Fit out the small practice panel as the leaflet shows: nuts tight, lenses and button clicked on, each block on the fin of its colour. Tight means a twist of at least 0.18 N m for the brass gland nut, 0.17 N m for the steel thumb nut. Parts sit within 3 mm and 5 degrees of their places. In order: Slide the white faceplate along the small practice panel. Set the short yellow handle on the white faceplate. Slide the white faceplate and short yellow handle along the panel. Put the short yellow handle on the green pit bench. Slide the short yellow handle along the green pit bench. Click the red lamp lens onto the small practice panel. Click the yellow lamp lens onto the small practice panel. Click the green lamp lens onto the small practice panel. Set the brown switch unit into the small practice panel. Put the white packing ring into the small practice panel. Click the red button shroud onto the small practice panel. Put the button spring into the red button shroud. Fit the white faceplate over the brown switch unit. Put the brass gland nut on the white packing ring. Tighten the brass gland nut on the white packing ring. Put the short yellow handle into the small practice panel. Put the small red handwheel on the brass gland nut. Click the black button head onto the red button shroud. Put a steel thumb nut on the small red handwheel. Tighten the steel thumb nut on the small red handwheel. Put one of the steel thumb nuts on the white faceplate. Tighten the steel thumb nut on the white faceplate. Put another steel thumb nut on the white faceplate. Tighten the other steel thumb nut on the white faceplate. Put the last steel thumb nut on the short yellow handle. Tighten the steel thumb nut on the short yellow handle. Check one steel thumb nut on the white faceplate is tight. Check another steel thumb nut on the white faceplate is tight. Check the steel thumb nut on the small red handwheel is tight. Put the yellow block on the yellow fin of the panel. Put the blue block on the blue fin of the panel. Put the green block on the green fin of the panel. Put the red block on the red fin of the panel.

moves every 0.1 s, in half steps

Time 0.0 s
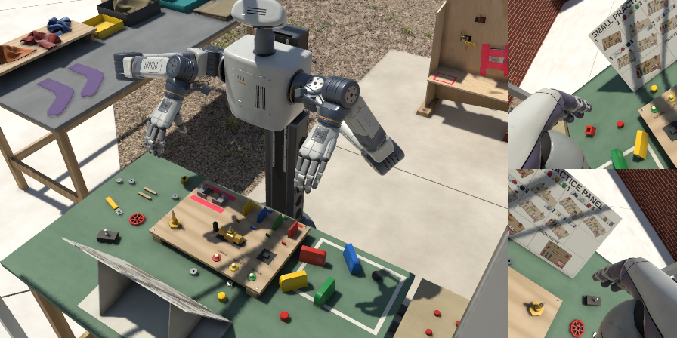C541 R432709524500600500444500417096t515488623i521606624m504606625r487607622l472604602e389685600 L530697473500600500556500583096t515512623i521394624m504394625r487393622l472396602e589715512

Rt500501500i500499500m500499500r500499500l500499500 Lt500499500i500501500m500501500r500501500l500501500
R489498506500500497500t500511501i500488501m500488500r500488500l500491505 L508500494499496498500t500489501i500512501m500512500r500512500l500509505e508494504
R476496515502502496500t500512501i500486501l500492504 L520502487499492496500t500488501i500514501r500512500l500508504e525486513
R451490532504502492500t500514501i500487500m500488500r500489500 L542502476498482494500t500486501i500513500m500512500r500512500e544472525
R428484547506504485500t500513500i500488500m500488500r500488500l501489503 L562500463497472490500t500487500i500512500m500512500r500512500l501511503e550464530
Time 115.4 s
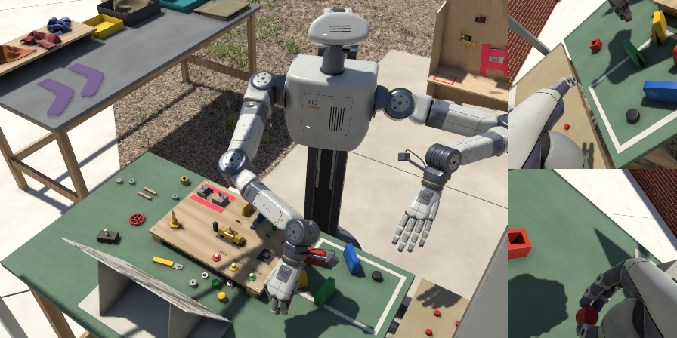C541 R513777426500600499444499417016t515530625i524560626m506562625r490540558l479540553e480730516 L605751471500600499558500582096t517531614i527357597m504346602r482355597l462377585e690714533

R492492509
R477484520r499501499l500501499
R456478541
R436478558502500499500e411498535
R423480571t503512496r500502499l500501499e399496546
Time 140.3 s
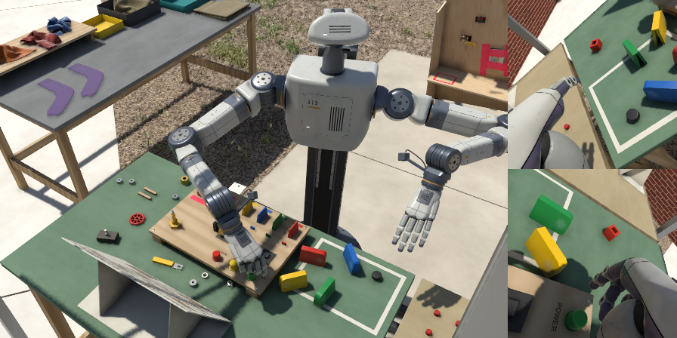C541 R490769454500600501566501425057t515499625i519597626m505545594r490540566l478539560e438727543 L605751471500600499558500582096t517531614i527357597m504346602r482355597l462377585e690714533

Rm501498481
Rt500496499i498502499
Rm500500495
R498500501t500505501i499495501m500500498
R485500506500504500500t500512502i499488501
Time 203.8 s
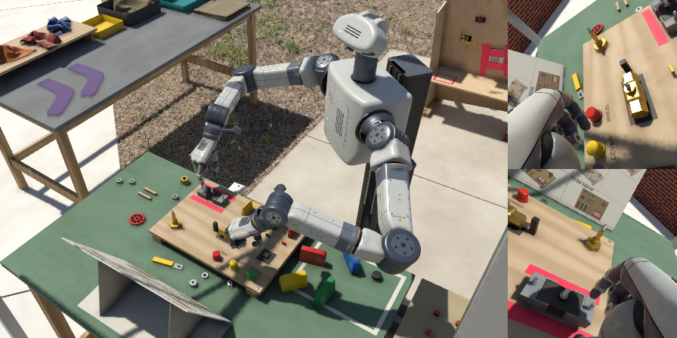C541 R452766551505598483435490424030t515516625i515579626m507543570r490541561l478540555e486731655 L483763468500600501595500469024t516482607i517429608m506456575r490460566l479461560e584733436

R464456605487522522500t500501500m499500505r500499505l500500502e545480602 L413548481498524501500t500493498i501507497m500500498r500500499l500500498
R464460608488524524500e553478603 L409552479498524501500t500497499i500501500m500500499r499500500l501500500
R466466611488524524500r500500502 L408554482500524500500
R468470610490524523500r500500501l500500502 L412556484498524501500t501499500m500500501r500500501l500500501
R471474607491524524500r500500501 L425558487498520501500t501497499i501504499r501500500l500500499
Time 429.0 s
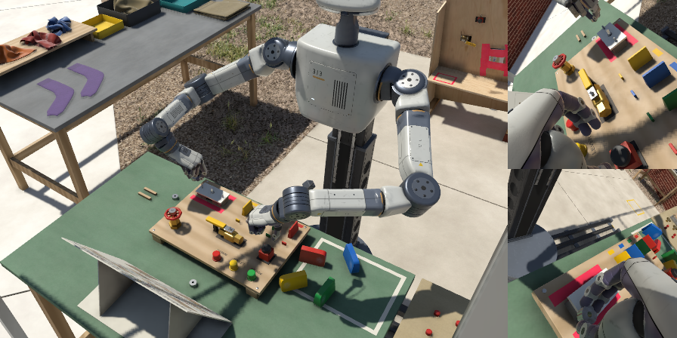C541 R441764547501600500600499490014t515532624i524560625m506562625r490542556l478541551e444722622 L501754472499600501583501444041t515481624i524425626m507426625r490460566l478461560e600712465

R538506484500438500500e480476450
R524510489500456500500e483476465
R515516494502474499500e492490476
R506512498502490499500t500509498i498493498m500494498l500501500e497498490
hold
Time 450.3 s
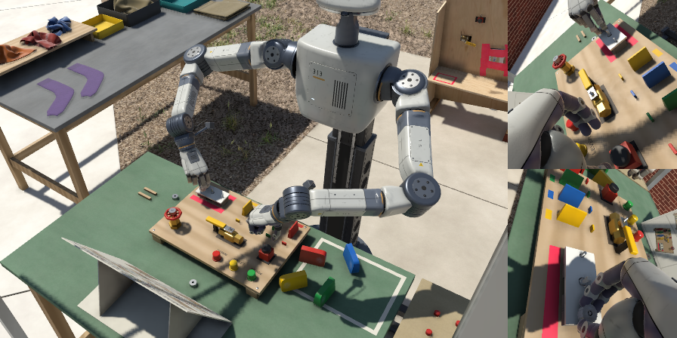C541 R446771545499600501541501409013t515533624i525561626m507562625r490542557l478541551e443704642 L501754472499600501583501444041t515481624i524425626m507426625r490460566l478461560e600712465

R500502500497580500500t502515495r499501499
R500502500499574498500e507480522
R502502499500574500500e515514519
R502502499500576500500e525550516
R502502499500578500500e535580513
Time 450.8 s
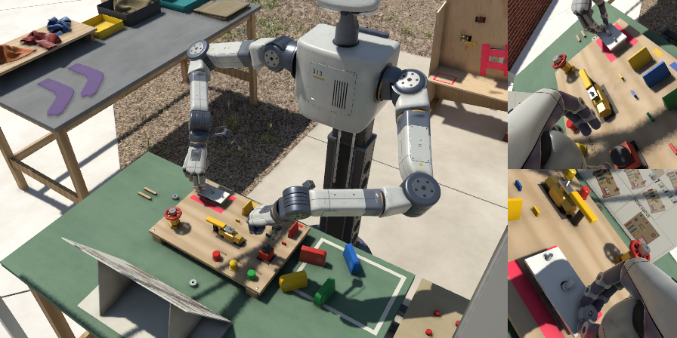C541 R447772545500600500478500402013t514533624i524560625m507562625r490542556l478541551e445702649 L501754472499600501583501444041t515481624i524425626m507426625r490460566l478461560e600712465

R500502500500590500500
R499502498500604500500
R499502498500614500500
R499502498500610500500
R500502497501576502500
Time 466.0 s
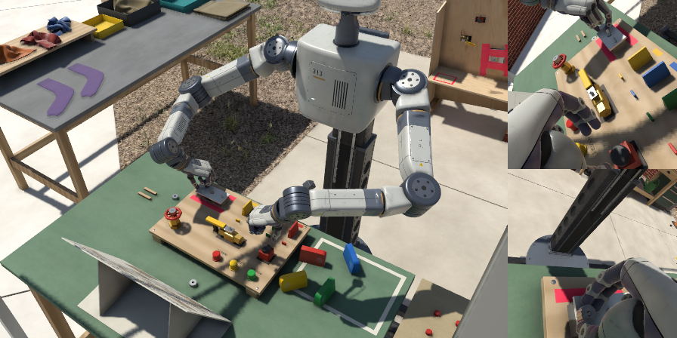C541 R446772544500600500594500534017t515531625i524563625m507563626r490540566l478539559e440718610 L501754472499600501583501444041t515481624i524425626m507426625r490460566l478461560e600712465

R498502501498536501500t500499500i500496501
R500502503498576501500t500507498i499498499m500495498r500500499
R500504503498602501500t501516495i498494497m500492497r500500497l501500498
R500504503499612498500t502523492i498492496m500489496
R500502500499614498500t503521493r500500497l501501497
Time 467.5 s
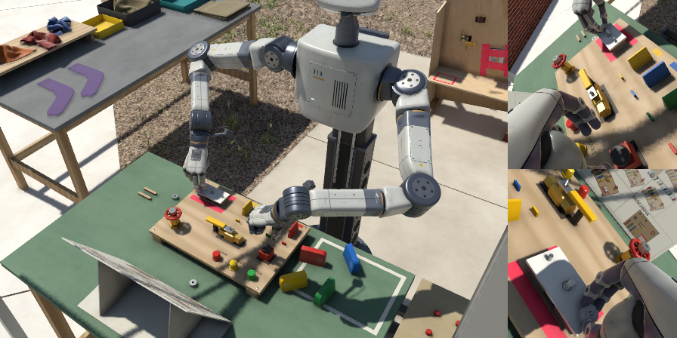C541 R447772545500600500476500403012t509535623i525560624m505564625r490541557l478541552e447705649 L501754472499600501583501444041t515481624i524425626m507426625r490460566l478461560e600712465

R497502500500604503500
R500502500498614501500t513520493i497490497m500492497r500502499
R499502498500614500500
R497500500501584502500t512519493m500489495
R497500500503544500500
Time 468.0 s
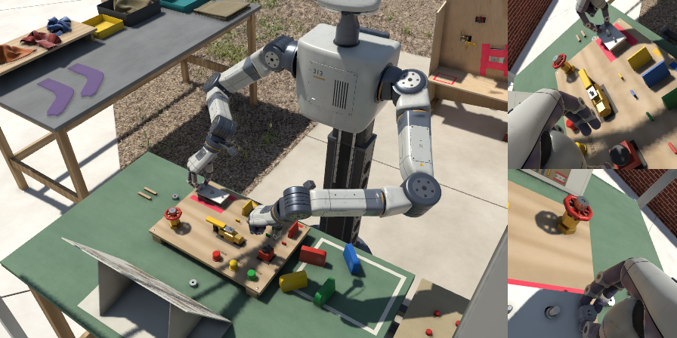C541 R447772545500600499411499455012t512535624i525561625m506562625r490543556l478542551e459734639 L501754472499600501583501444041t515481624i524425626m507426625r490460566l478461560e600712465

hold
Rt512520492m499491496
Ri497489496m500493497
Rt507514496i498493498m500496499
Rt501503499i499498499m501500500
R502498496t500498500i500501500m500503500
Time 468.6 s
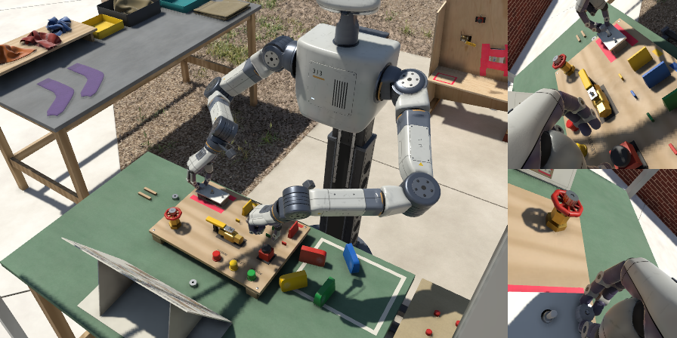C541 R447772546499600500409499460012t513534624i525562625m506559624r490543556l478542551e460736638 L501754472499600500583501444041t515481624i524425626m507426625r490460566l478461560e600712465

Rt500496500i500503500m500505500
R503498498500486500500t501496500i500504500m500506500
R502500499500448500500
R500500503500410500500t500497500m500501500r500499501l500500501e449388569
R498500504500390500500t501498500m500500501r500498504l500499504
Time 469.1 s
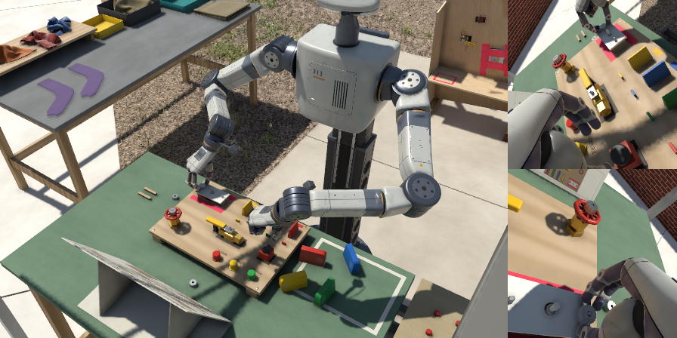C541 R447771545499600500425499434023t513529624i525567625m506565624r490543556l478542551e455726644 L501755472499600501583501444041t515481624i524425626m507426625r490460566l478461560e600712465

R500500503500390497500i499500500m500501501r500499503l500499503
R500500500499402498500r500498506l501498505e456382515
R499502498499416498500l500500503
R497502500499432498500r500499505l500500502
R497502500499460498500r500500502l500500502
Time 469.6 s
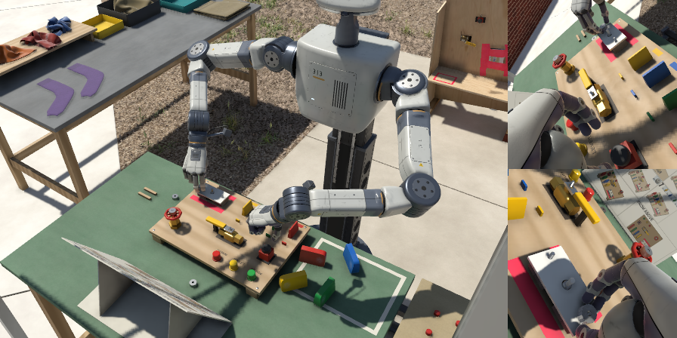C541 R446772545499600500494500400024t514527624i524567625m506566625r490540563l478540557e445702648 L501754472499600501583501444041t515481624i524425626m507426625r490460566l478461560e600712465

Rl501500501
Rl501500501
R501502502500500500500l501499501
hold
Rt501501501i500498500m500499501r500500502l500499501
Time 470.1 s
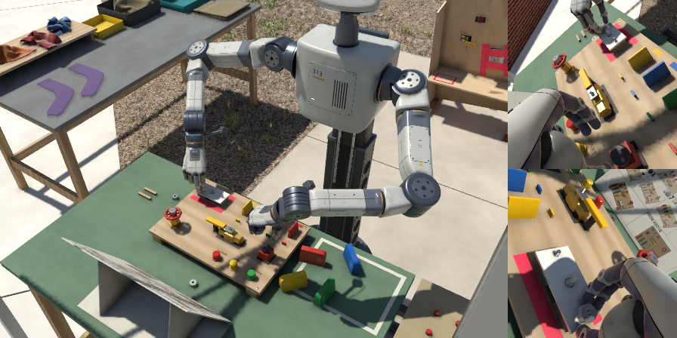C541 R446772545499600500501500400024t514527624i524567625m506566625r490540564l479539559e445701648 L501754472499600501583501444041t515481624i524425626m507426625r490460566l478461560e600712465

Rt501504501i500495500m500496501l500500501
Rt501504500
Rt500506500i500494500m500494500
Rt500501500i500499500m500497500
Rt501507498i499496499m500497498r500500499
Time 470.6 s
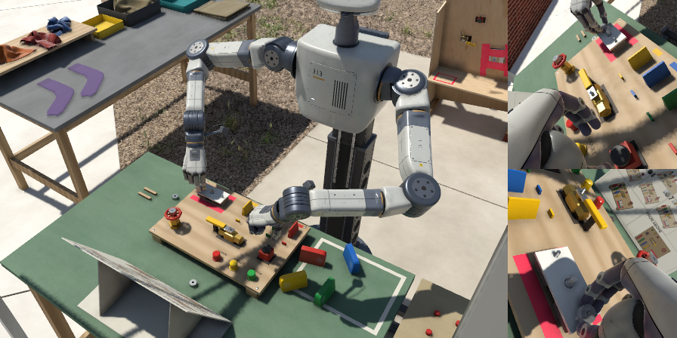C541 R446771545499600499501499400017t514531625i524563626m506562626r490540566l479539560e445701648 L501754472499600501583501444041t515481624i524425626m507426625r490460566l478461560e600712465

Rt502514495i498493497m500493496r500500497l500500497
Rt503522492i498489496m500490495
Rt502519493r500500497l501500497
R500502500500522500500i498489497m499490496r500500497l501501498e508516504
R503502500502552499500l501501498e525552513
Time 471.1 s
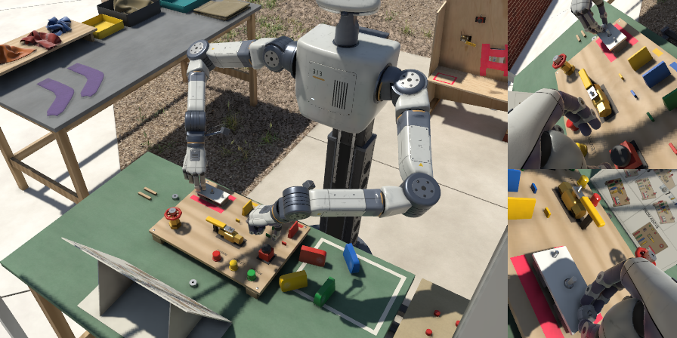C541 R447772545500600500492500400013t513534624i524561625m506562625r490540562l479540556e445702649 L501754472499600501583501444041t515481624i524425626m507426625r490460566l478461560e600712465

R503504500502576499500i498490497r500500497l500500498e541588511
R498504501500590500500t506519494l500500498
R498502501501600502500m500489495r500500497l500500498
R498502501501604502500t511519494l500501498
R500502500500594500500
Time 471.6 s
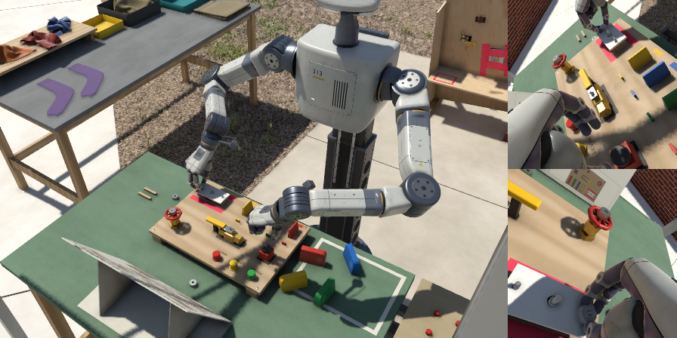C541 R447772545500600499424500435010t507536623i525561625m505561625r491540558l479541552e457727646 L501754472499600501583501444041t515481624i524425626m507426625r490460566l478461560e600712465

R500500500500560500500t514517494r499501498l500501498
R498500501501526502500
hold
Rt513518494i497491497m500488495r500502499l500501500
Rt512516495i497492497m500489496r500501500
Rt505507498i499496499m500495498
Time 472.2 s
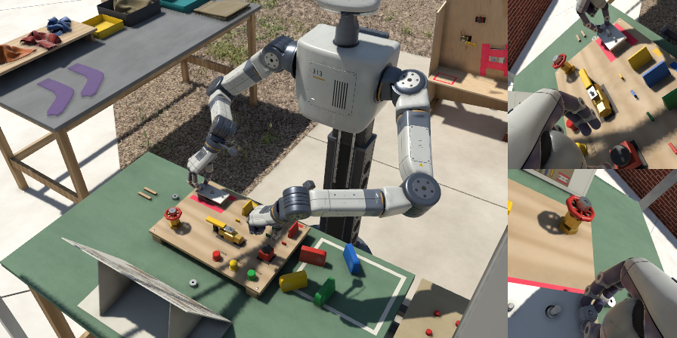C541 R447772545500600499414499449012t510535623i525560625m506562625r490542556l478542551e461736640 L501754472499600501583501444041t515481624i524425626m507426625r490460566l478461560e600712465

R497498502t499500500i500501500m500501500r500499500l500499500
Rt499498500i500503500m500502500r500499500
R497498502500500500500t500496500i500505500m500504500
R497498502500474500500t500496500
R498498501500436500500m500501500
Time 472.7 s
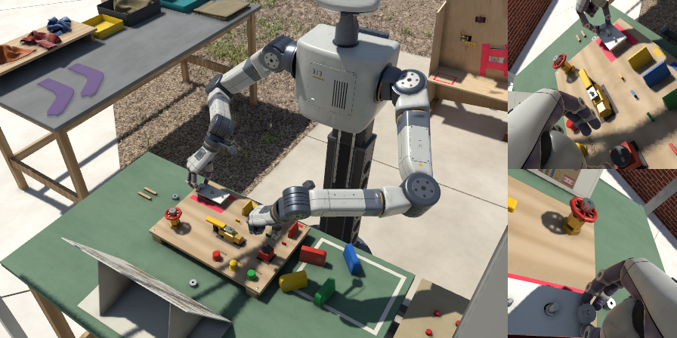C541 R447771545500600500420500440021t509530623i525565625m506567625r490541556l478541551e460734642 L501754472499600501583501444041t515481624i524425626m507426625r490460566l478461560e600712465

R498500501500408500500t502497500i499501500r500499502l501500501
R498500501500398500500t503497501r500499504
R497500500499402498500t504498501i499501500l501498505
R499502498499412498500m500501500e454400502
R497502500499426498500r500500502
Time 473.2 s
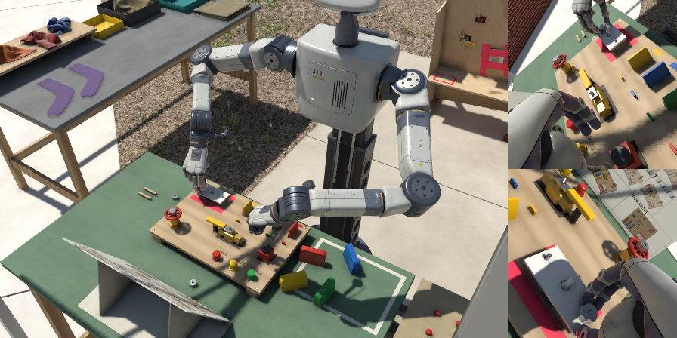C541 R447772545499600501488501401024t514528624i524566625m506566625r490540560l479539556e448708650 L501754472499600501583501444041t515481624i524425626m507426625r490460566l478461560e600712465

R496502501497456500500r500500502
hold
R500500500499496498500r500500501
R500500500
hold
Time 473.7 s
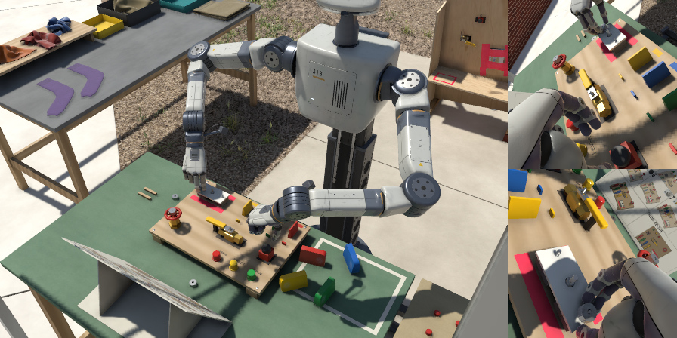C541 R446772546500600500501500400024t514527624i524567625m506567625r490540562l479539556e446703649 L501754472499600501583501444041t515481624i524425626m507426625r490460566l478461560e600712465

Rt501502500m501499500r500500503l500500503
Rt501506500i500496500m501495500r500500504
hold
Rt501505500i500496500m500495500
Rt501501500i499500500m500499500
Rt502511497i499495499m499495498r500501499l500500499
Rt503522492i498490497m499490496r500500497l501500497
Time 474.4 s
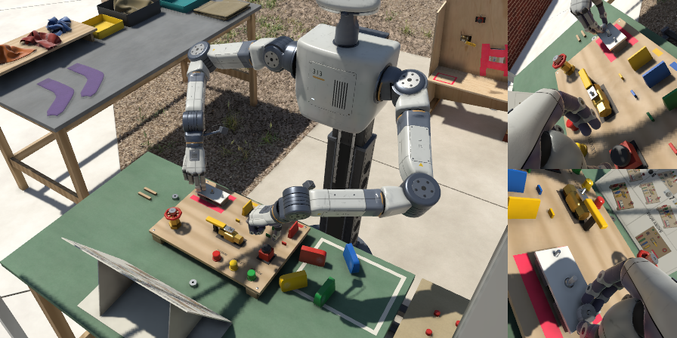C541 R446772545500600500501500400016t514532625i524564626m507563625r490540566l479539559e446704649 L501754472499600501583501444041t515481624i524425626m507426625r490460566l478461560e600712465

Rt504528488i498486495m499487494
Ri498486495r500500497l501501497
R502502499500520500500t503522491i498487496m500489495r500500497l501500498e509518506
R505502496500552500500t503518494i498490497m500491496r500500497l500500498e534566512
R503502498500580500500t504521492i498489496m500490495r500500497l500500498e554606509
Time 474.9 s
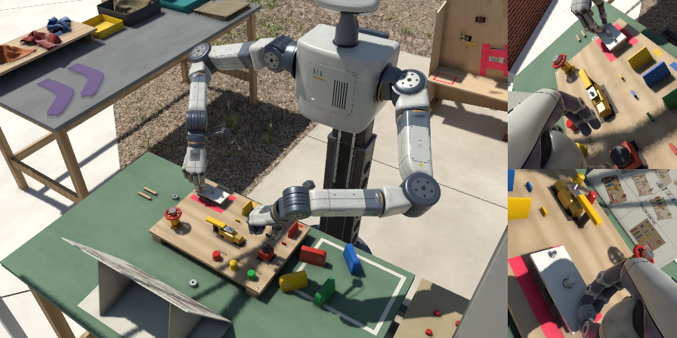C541 R446772545500600500487500401012t512534624i524562625m506562625r491540561l479539555e448708650 L501754472499600501583501444041t515481624i524425626m507426625r490460566l478461560e600712465

R502502499500596500500t506524490i498488496m499488495r500500497l500500498
R502502499500604500500t509527489i498487496m499486494l500501498
R500502497501604502500t512526489i497489496r500501498l500501498
R502500499500590500500t514525490i497489496
R502500499500554500500t516524490r499501499l500501499
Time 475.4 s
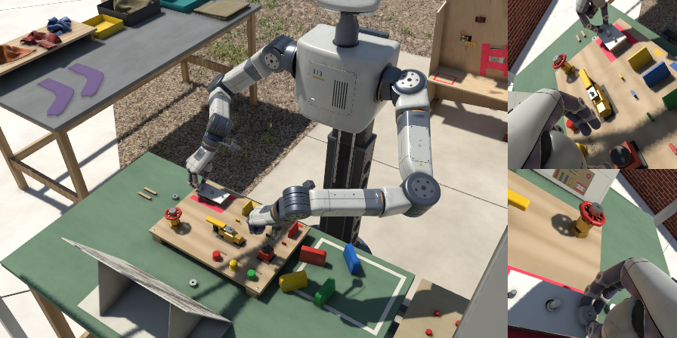C541 R447772545500600499419500441008t504538622i525560624m506561625r491540558l479540552e463737642 L501754472499600501583501444041t515481624i524425626m507426625r490460566l478461560e600712465

R502500499501522502500t519524490r499501499
Rt514523491l500501499
hold
Rr500501499
Rt514516494i498493497m500491496r500501501l500500501
R501498502t512502500i498501500m500499499r500500504l501497503
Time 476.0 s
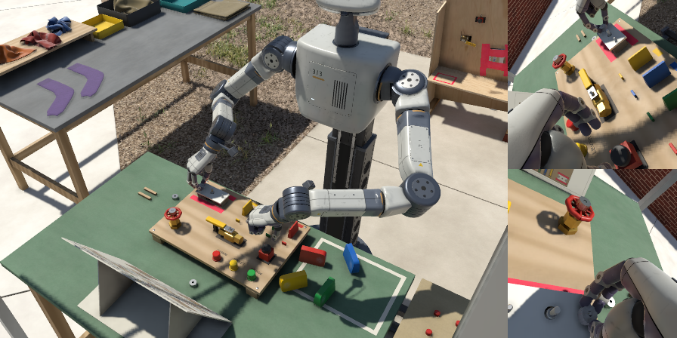C541 R447772545499600499414499449006t503539621i525559624m506561625r490542557l478542551e465740640 L501754472499600501583501444041t515481624i524425626m507426625r490460566l478461560e600712465

Rt509490502i499507501m500506500r500499508l501498505
Rt509488503i499508501m500507501l501498507
Rt512488503i499507501m500507501r500499505
Rt506494501m500503500r500500502
Rt504497500i500501500r500500501
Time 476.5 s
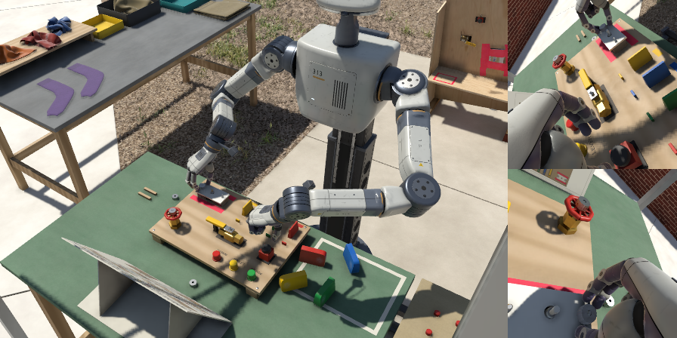C541 R447771545499600500414499449029t516525625i524569626m506569625r490540565l479539559e465740640 L501754472499600501583501444041t515481624i524425626m507426625r490460566l478461560e600712465

Ri500499500m500499500r500500501l500500501
R500490500t501499500
R500476500
R500468500t499501500
R500470500
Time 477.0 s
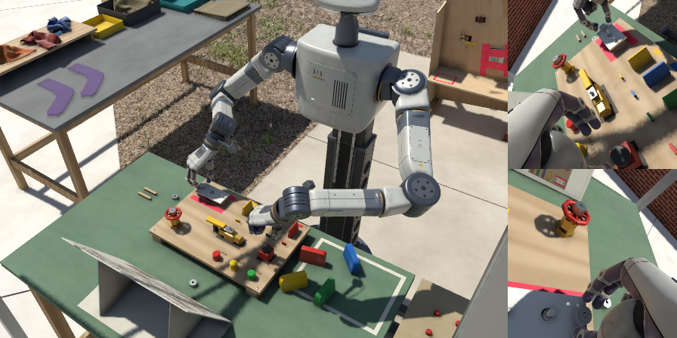C541 R447768545499600500414499449029t517524624i524568626m506568625r490540566l479539560e464739639 L501754472499600501583501444041t515481624i524425626m507426625r490460566l478461560e600712465

R500480500
Rt499501500
hold
hold
R484502502500508500500t500494500i500506500m500506500
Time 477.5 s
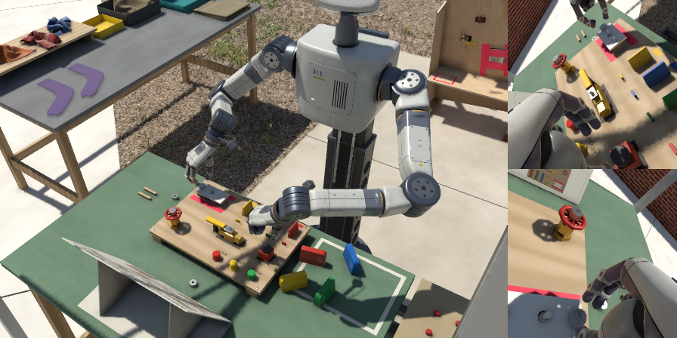C541 R447765545499600500414499449027t515526624i524568626m506568625r490540566l479539560e463739638 L501754472499600501583501444041t515481624i524425626m507426625r490460566l478461560e600712465

R466504505500520500500
R440510510500538500500
R421518515500552500500
R409526516500560500500
R413534518500558500500e503518465
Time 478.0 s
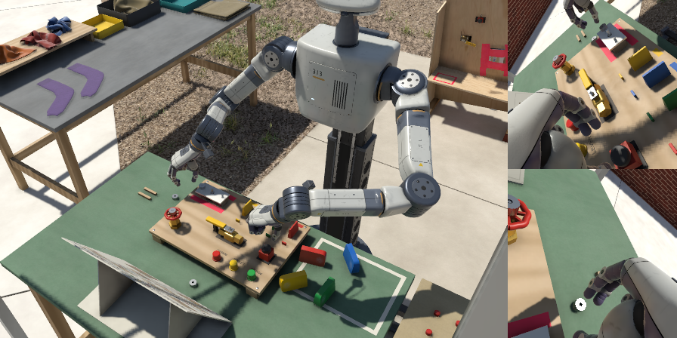C541 R430769548500600500401500485039t515520624i524574626m506574625r490540566l479539560e464743633 L501754472499600501583501444041t515481624i524425626m507426625r490460566l478461560e600712465

R426548516500550500500e507516470
R446558511500538500500e510516477
R471556505501520502500
R490542503501508502500
R498522501
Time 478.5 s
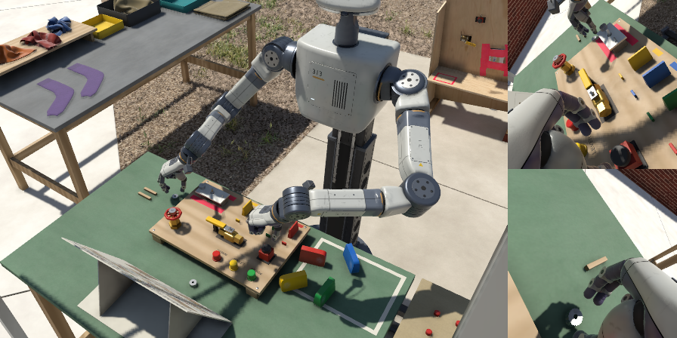C541 R421781550500600500400500508039t515520624i524574626m506574625r490540566l479539560e466746628 L501754472499600501583501444041t515481624i524425626m507426625r490460566l478461560e600712465

R500508500
hold
hold
R500510497t500504500i500496500m500496500
R499520496t500507499i500496499m500497499r500500499l500500499
R500530497t500503500i500497500m500497500r500499500l500501500
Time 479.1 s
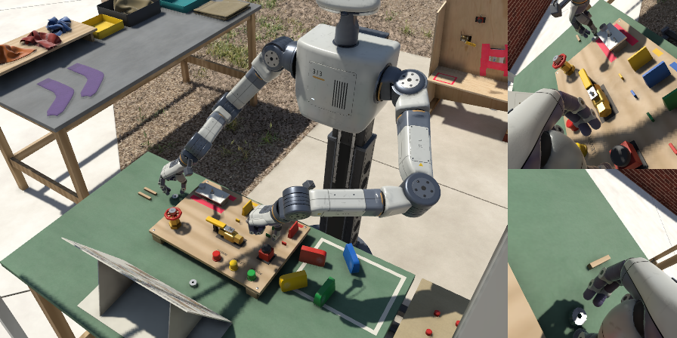C541 R421784550500600500400500508033t515523624i524571625m506571625r490540566l479539560e467747628 L501754472499600501583501444041t515481624i524425626m507426625r490460566l478461560e600712465

R499530498t500509498i500495499m500496499r500500499l500500499
R498526501t500498500i500501500m500501500r500500501l500500501
R497518500t500507499i500496499m500497499r500500499l500500499
Rt500496502i500502501m500501501r500500501l501500500
Rt500497501
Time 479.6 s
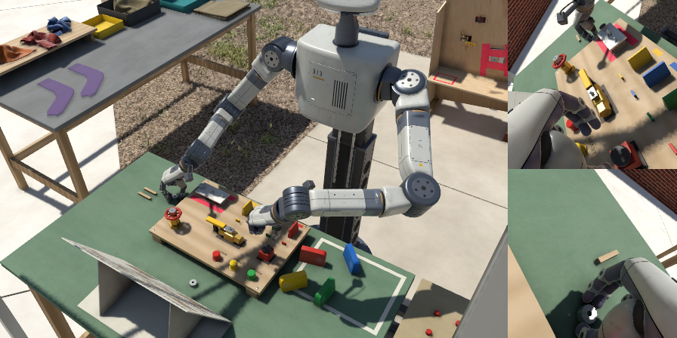C541 R420789549500600500400500508024t515529624i524568625m506568624r490540566l479539559e469748627 L501754472499600501583501444041t515481624i524425626m507426625r490460566l478461560e600712465

hold
Rt500497500i500501500
hold
Rt500505500i500494500m500495500
hold
Ri500494500m500495500
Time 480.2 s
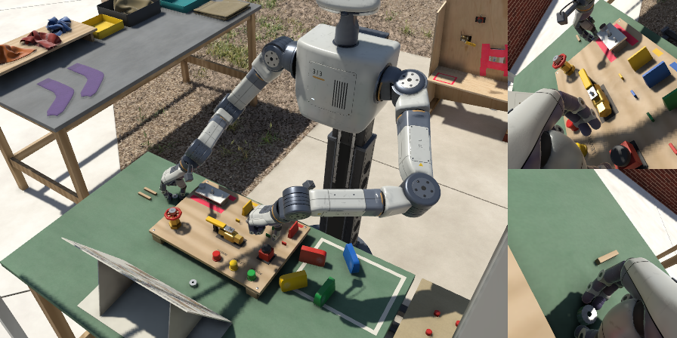C541 R420789549500600500400500508024t515527624i524566626m506566625r490540567l479539559e469748627 L501754472499600501583501444041t515481624i524425626m507426625r490460566l478461560e600712465

Rt500504500i500493500m500495500
Rt500504500i500494500m500495500
Rt500504500i500493500m500494500
Rt500502499i500497499m500499499
Rt500507498i499496498m500498498r500500498
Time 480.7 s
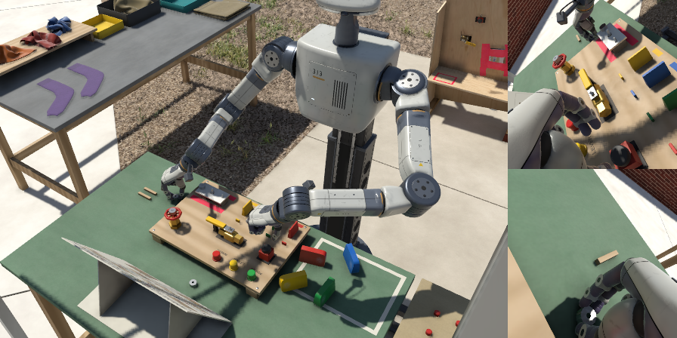C541 R420789549500600500400500508016t515529625i524559626m506561626r490540567l479539559e469748627 L501754472499600501583501444041t515481624i524425626m507426625r490460566l478461560e600712465

Rt501512497i499496498m500496498r500500497l500500498
Rt501513497i499495498m500495498
Ri499494498m499494498r500500497l501500497
Rr500500497
Rr500500497l501501497
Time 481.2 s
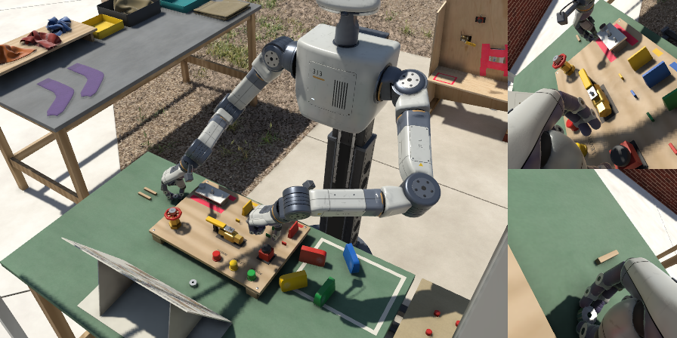C541 R420789549500600500400500508014t515531624i524559626m506561625r490540562l479539556e469748627 L501754472499600501583501444041t515481624i524425626m507426625r490460566l478461560e600712465

Rr500500497
R500498500
R500492500r500501497l500500498
R500480500
R500470500
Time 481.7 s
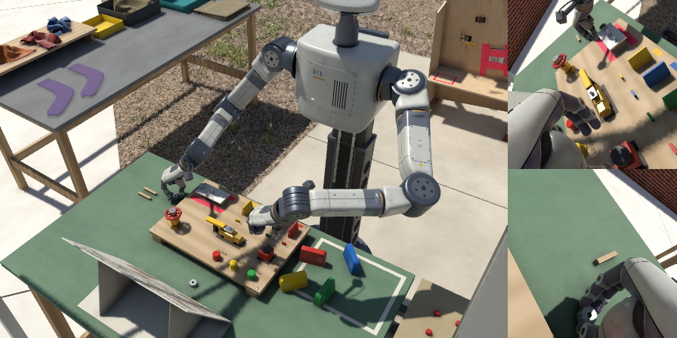C541 R420787549500600500400500508014t515531624i524559626m506561625r491541558l479540553e469748627 L501754472499600501583501444041t515481624i524425626m507426625r490460566l478461560e600712465

R500460500r499501498l500501499
R501454502
R501460502
Rr500501499l500501499
hold
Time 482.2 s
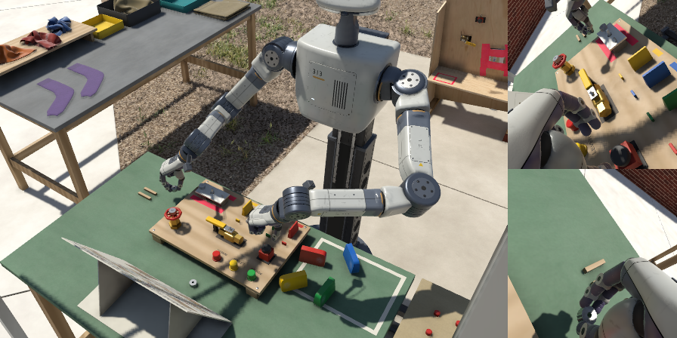C541 R421778550500600500400500508014t515531624i524559626m506561625r490542557l478541552e466746627 L501754472499600501583501444041t515481624i524425626m507426625r490460566l478461560e600712465

hold
hold
R502484499500494500500
R505470496500484500500e484482515
R514462495498462501500
R526466491500442500500
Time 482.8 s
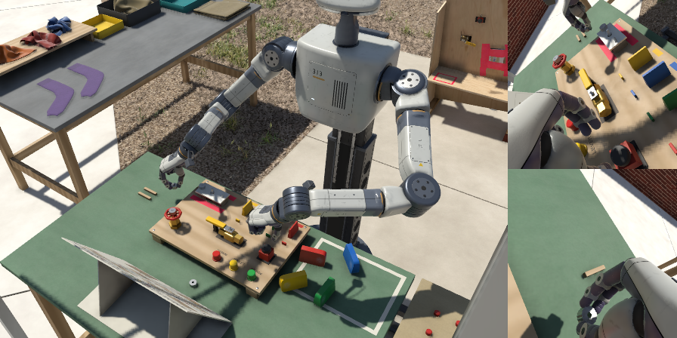C541 R422774549499600500400499496014t515531624i524559626m506561625r490542556l478542551e464743630 L501754472499600501583501444041t515481624i524425626m507426625r490460566l478461560e600712465

R532474489500430500500
R532478489500426500500
R532482489500424500500
R532484489500426500500
R532488489499426498500
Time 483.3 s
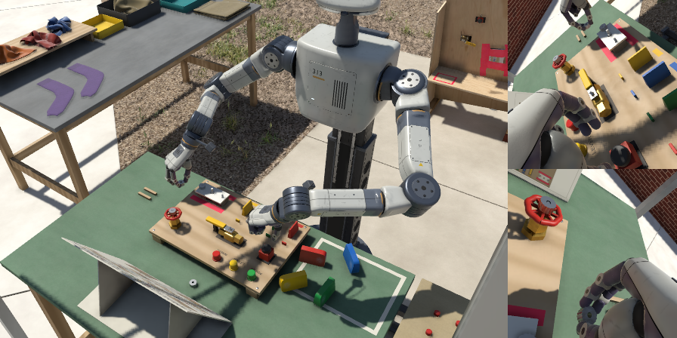C541 R429769546499600501421499438014t515531624i524559626m506561625r490542556l478542551e459731643 L501754472499600501583501444041t515481624i524425626m507426625r490460566l478461560e600712465

R532490489499424498500
R532490489499424498500
R530490487499424498500
R530490487499426498500
R530492487500426500500
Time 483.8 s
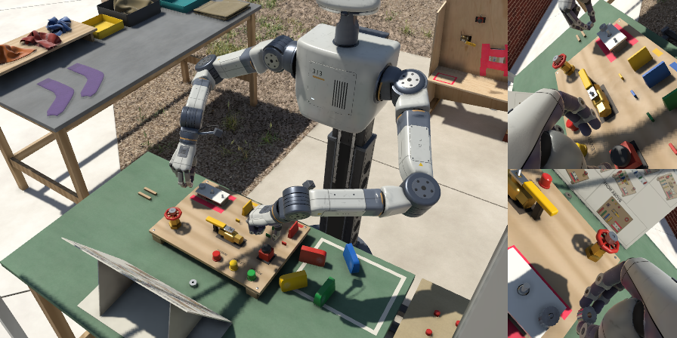C541 R437766543499600500475500403014t515531624i524559626m506561625r490542556l478542551e451716648 L501754472499600501583501444041t515481624i524425626m507426625r490460566l478461560e600712465

R532494489500426500500
R530494487499426498500
R530494487499426498500
R532494486499424498500
R530494487500424500500
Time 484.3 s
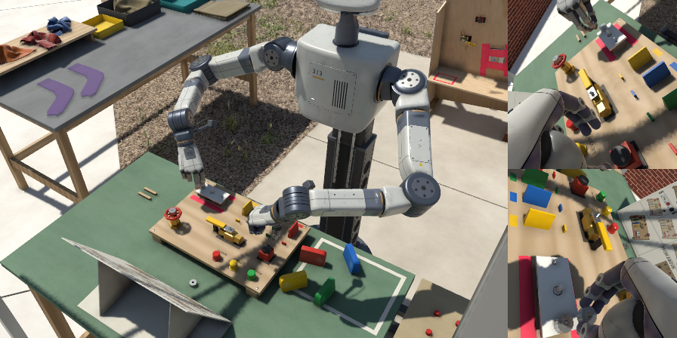C541 R445765540499600500537500407014t515531624i524559626m506561625r490542556l478542551e447715642 L501754472499600501583501444041t515481624i524425626m507426625r490460566l478461560e600712465

R532494486500424500500
R533494487500424500500
R533494487500426500500
R530494487500426500500
R530496487500426500500
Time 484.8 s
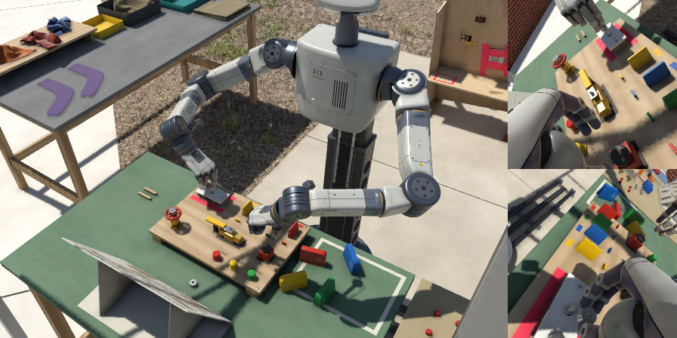C541 R453763537499600499586500448014t515531624i524559626m506561625r490542556l478542551e445722626 L501754472499600501583501444041t515481624i524425626m507426625r490460566l478461560e600712465

R530496487500426500500
R532498489501424502500
R530500487501424502500
R532502486503426500500e490490424
R530504487502432499500e482468436
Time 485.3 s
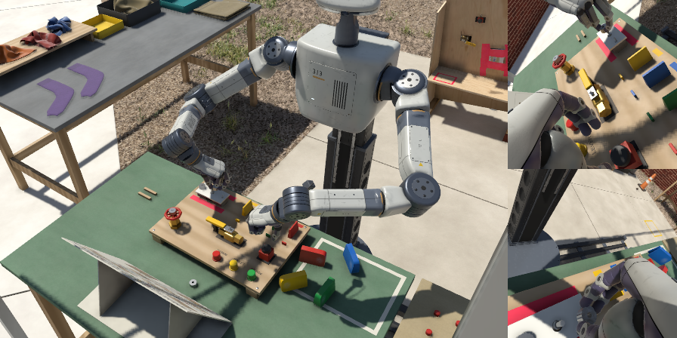C541 R460763533500600499599500511014t515531624i524559626m506561625r490542556l478542551e444725607 L501755472499600501583501444041t515481624i524425626m507426625r490460566l478461560e600712465

R526508491500438500500e479458446
R518514494500456500500e487468462
R510518497500474500500e495484476
R504512499
hold
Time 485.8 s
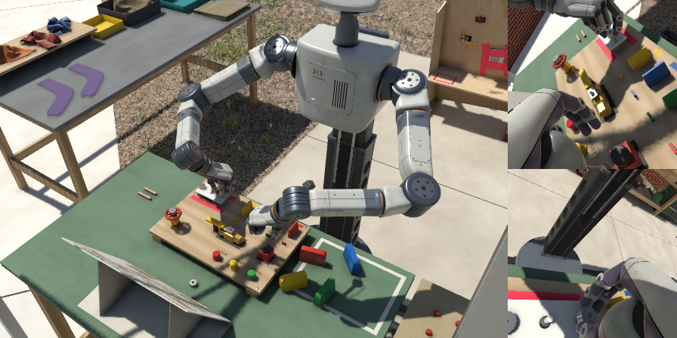C541 R464766532500600499590500543014t515531624i524559626m506561625r490542556l478542551e441718598 L501754472499600501583501444041t515481624i524425626m507426625r490460566l478461560e600712465

hold
R502508499502500499500
R502514499t502512496i498493498r500501500
R502516499
R499514498
